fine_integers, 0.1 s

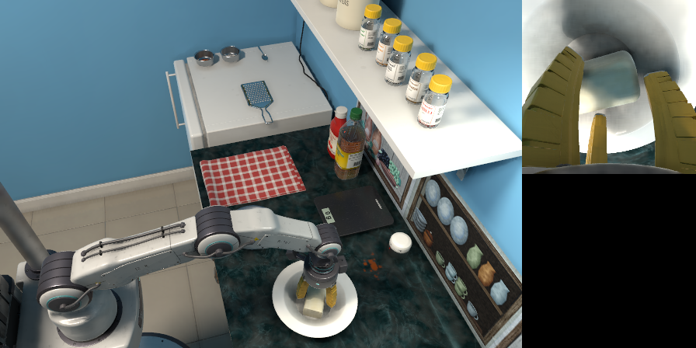R 632 -37 45, 0 0 -100, 52 85 0, 70. Camera 356 -559 1133, 16 66 -73, 97 -25 -2
63248,-3712,4491,-8553,-30225,11,6992

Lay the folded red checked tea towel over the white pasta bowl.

62823,-2824,8576,-7956,-30465,-39,7388
